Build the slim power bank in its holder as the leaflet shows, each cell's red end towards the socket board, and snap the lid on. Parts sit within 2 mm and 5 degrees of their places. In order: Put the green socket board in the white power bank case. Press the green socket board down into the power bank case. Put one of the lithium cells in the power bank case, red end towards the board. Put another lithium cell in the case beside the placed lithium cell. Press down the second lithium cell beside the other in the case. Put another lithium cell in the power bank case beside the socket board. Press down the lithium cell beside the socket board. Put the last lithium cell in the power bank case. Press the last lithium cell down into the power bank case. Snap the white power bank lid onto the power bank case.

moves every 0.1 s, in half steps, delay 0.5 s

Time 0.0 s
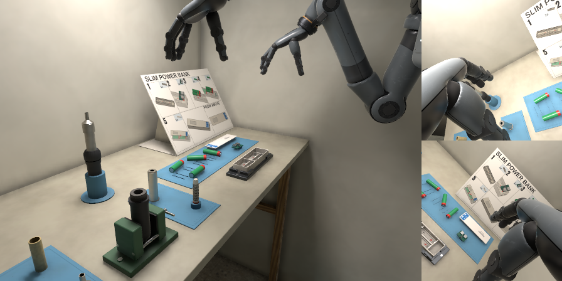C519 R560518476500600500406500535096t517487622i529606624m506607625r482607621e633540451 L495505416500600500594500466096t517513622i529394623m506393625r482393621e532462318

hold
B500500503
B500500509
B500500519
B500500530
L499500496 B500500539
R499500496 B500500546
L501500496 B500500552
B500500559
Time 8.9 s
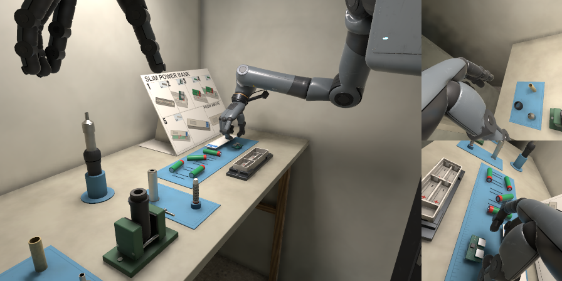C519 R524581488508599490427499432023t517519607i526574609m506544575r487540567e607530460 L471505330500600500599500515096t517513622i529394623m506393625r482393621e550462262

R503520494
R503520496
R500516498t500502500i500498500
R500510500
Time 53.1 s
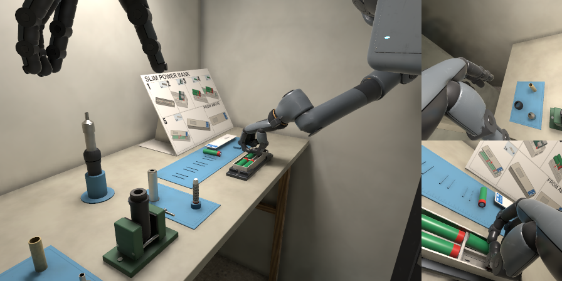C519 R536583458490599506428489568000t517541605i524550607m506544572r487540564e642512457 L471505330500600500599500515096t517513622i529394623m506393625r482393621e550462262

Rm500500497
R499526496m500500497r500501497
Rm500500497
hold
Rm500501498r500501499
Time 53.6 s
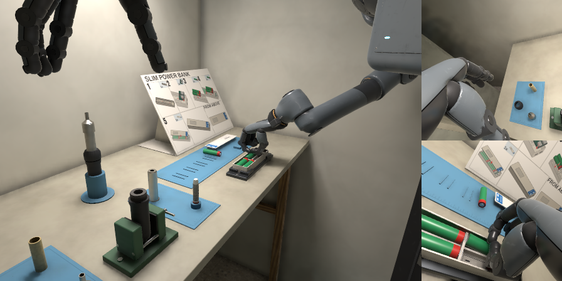C519 R536583458490599506428489568000t516541605i524550607m506544568r487540560e642512457 L471504330500600500599500515096t517513622i529394623m506393625r482393621e550462262

Rr500502499
R500524498
R500516498
R500508498i500495498e497500506
R500492498t502500501i500500499m500499503r500499503e500494508
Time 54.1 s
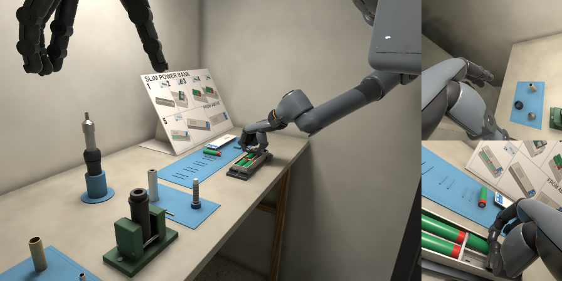C519 R536583458490599506428488568000t516541604i524550607m506544564r487542557e642512457 L472504330500600500599500515096t517513622i529394623m506393625r482393621e550462262

R500476498t501492502i501509501m500498507r500499505e503490507
R500470500t500487503i501515501m500499507r500497507e503490507
R502478498t499487503m500500506r500499506
R504488501t500492501m500501506r500499505
Rr500500504 L500500502
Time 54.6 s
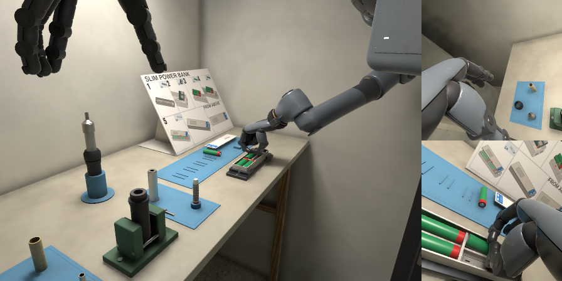C519 R536583458491599505428490568000t517541605i524550607m506545563r486543556e642511457 L471505330500600500599500515096t517513622i529394623m506393625r482393621e550462262

hold
R498500500m500500501 L500502500
R498502498t500503500i500498500
R493506493t500505500i500495500 L500500498
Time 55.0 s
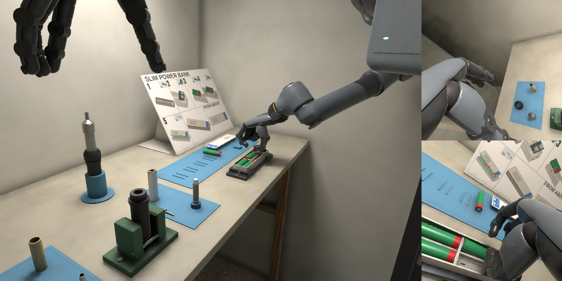C519 R536578457492599506428490568010t517528608i526565609m506544572r487541564e643509459 L471505330500600500599500515096t517513622i529394623m506393625r482393621e550462262

R488510488
R489512486i500495500
R492514488i500495500
R497516493t500501500i500495500
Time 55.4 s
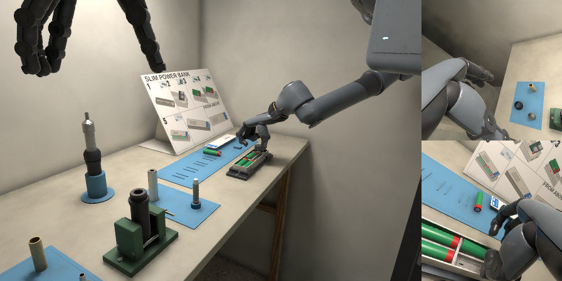C519 R536578457492599506428490568011t517527608i526565609m506544575r487541567e643509459 L471505330500600500599500515096t517513622i529394623m506393625r482393621e550462262

R499516496500502502500t500502500i500495500
R498514498t500504500i500495500
R500512500500500500500t500504500i500495500
R500514502t500504500
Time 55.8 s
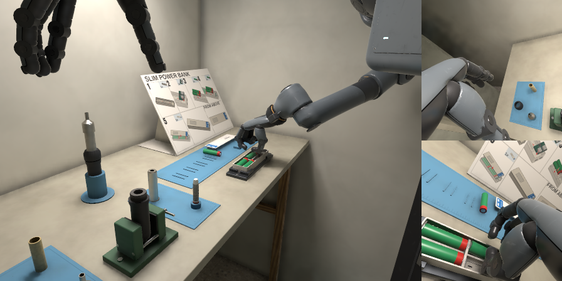C519 R534581455492599506428490568003t517532608i525559609m506544575r487541567e641513458 L471505330500600500599500515096t517513622i529394623m506393625r482393621e550462262

R497518504
R499518506t500503501
R499520506
hold
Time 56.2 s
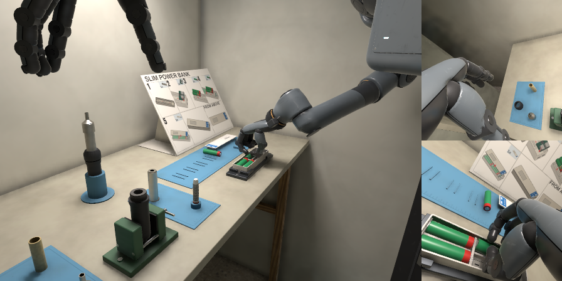C519 R534583454491599506428489569000t517534607i524552609m506544575r487541567e640514456 L471504330500600500599500515096t517513622i529394623m506393625r482393621e550462262

Rt501504501
hold
Rt501501501
Rt501500501
R499512506i500501500
R499502506500502498500i501505500e497498506
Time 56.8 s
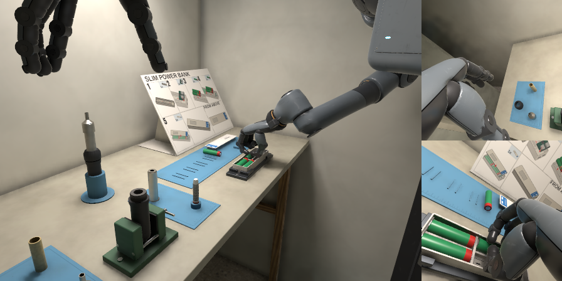C519 R534583454490599506428489569000t517534607i524552609m506544575r487541567e640514456 L471504330500600501599500515096t517513622i529394623m506393625r482393621e550462262

R492486509500510498500t500495501i501512500
R483468513500522498500t500491502i502515500
R472462517498542498500i501511501
R461468523498560498500t500496500e429578456
R448480527497574495500e394592447
R439490533495584495500e365588437
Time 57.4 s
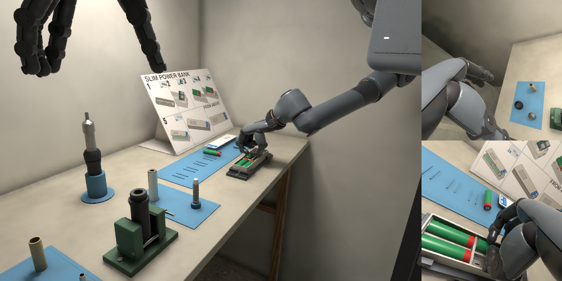C519 R533582455491599506430490571001t517533607i525556608m506544575r487541567e639515457 L471505330500600500599500515096t517513622i529394623m506393625r482393621e550462262

R437500533494586497500e353570437
R441506531494586497500e352546445
R446512528494584499500e356526454
R452516525496578499500e373510463
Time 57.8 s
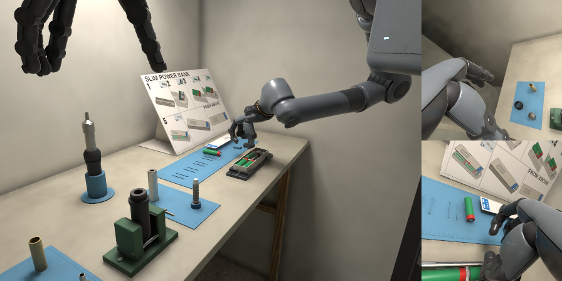C519 R525575460496600506466493594013t517526608i526567609m506544575r487541567e625530447 L471504330500600500599500515096t517513622i529394623m506393625r482393621e550462262

R466520520498564500500
R477520512498546502500
R489514506498528502500
R498508502500512500500
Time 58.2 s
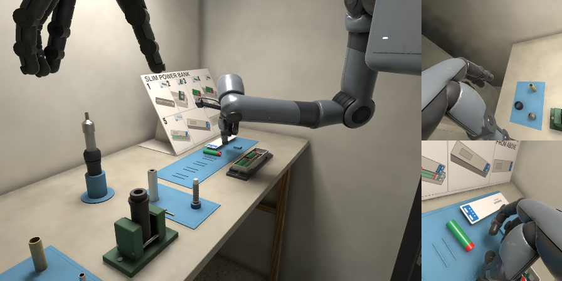C519 R512577466500600502529498596013t517526608i526567609m506544575r487541567e594541435 L471505330500600500599500515096t517513622i529394623m506393625r482393621e550462262

hold
hold
R500500500500500500500
hold
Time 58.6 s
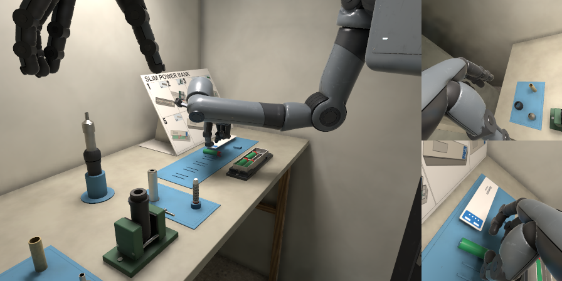C519 R506581469500600499562500578013t517526608i526567609m506544575r487541567e578540430 L471505330500600500599500515096t517513622i529394623m506393625r482393621e550462262

hold
R502506498500498500500
R504512499
R505516497500496500500
R505518497
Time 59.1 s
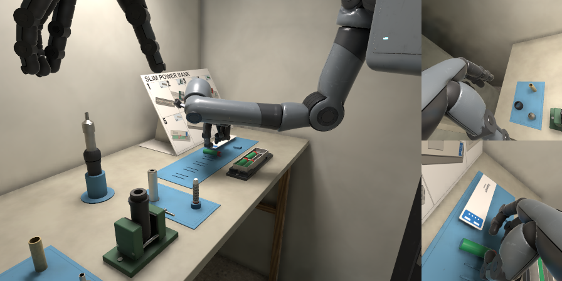C519 R506581469500600500564500577013t517526608i526567609m506544575r487541567e577540429 L471505330500600500599500515096t517513622i529394623m506393625r482393621e550462262

R504518501
R502516500t500503500i500497500
R502514500t500501499i500498499
R502510498t501504499i500496498m500500498r500500499
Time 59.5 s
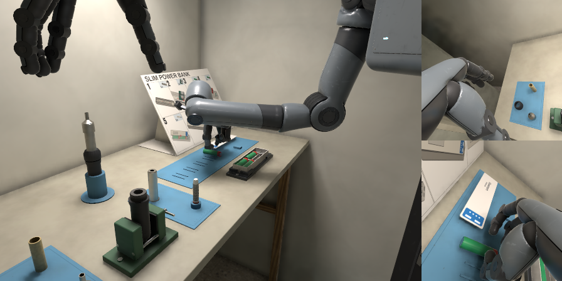C519 R507583469500600500562500578013t517526608i526567609m506544575r487541567e578541429 L471505330500600500599500515096t517513622i529394623m506393625r482393621e550462262

Rt500503500i500497500m500500499r500499500
Rt500501500i500498500
Rt500503499i500496499m500500497r500500497
Rt501506498i500494497r500500497
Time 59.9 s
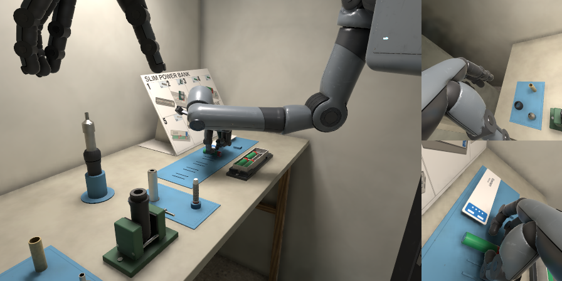C519 R507587469501600500562500578011t517527607i526565609m506544575r487541567e579541429 L471505330500600500599500515096t517513622i529394623m506393625r482393621e550462262

R500502500t500500501i500499501m500500501r500500501
Rt500497501i500502501m500500503
R500502500t500501500i500499500m500500502r500500501
Rt501505498i500495498m500500498r500500497
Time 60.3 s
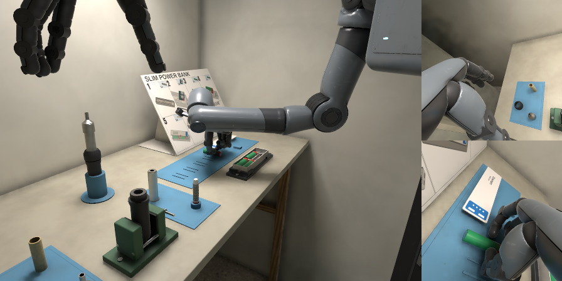C519 R508588468501600500562500579007t517530607i525562608m506544573r487540566e579541429 L471505330500600500599500515096t517513622i529394623m506393625r482393621e550462262

Rt501508497i500493497m500500497r500500497
Rt500500501i500501501m500500501r500500501
Rt500503499i500498499m500500501r500500501
Rt501505498i500495498m500500498r500501499
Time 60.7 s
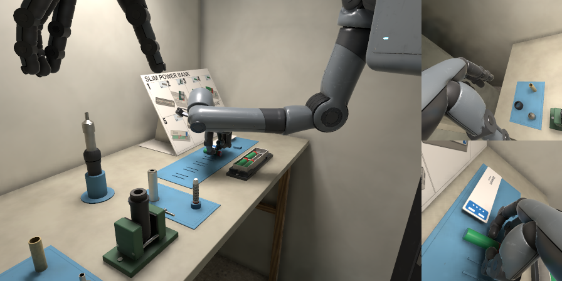C519 R508588468500600500562500579006t518530607i525561608m506544574r487540567e579541429 L471505330500600500599500515096t517513622i529394623m506393625r482393621e550462262

Rt501507497i500494497r500500497
Rm500500497r500500497
Ri500493497m500500497r500500497
Rm500500497r500500497
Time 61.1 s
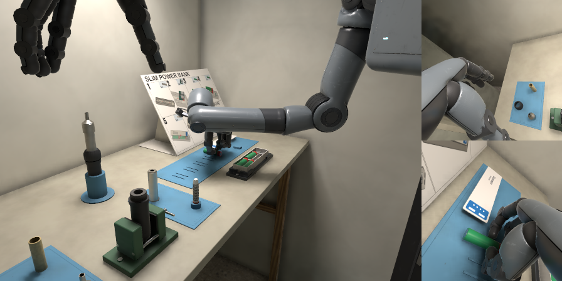C519 R508588468500600500562500579004t518531607i525560608m506544573r487540565e579541429 L471505330500600500599500515096t517513622i529394623m506393625r482393621e550462262

Rm500500497
Rt501507497m500500497r500501497
R500502500
R500500500m500500497r500501498
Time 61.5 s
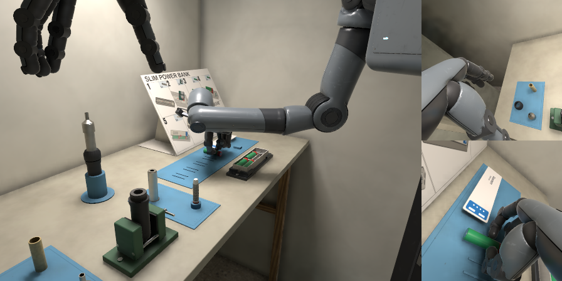C519 R508588468500600500562500579004t518532607i525560608m506544570r487540562e579541429 L471505330500600500599500515096t517513622i529394623m506393625r482393621e550462262

R500494500
R502484498500498500500m500501498r500501499
R507470497500490500500
R518462493498480500500
